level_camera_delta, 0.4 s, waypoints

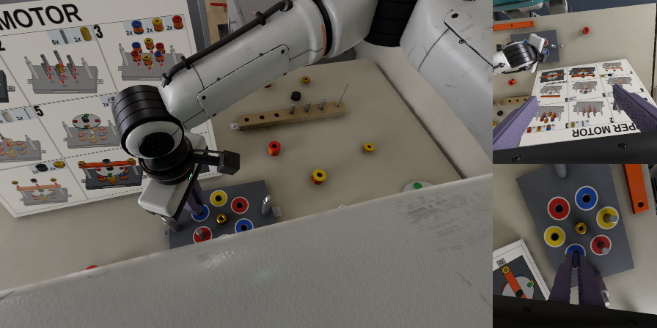R -105 444 158, 0 100 0, -29 0 -96, 10. L -262 32 207, 0 100 0, -97 0 -24, 128. Base. Head -14 60. Camera 507, 0 87 50, 100 0 0

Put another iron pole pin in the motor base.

R500510499500500501490 L500501501 B499500500 E503498
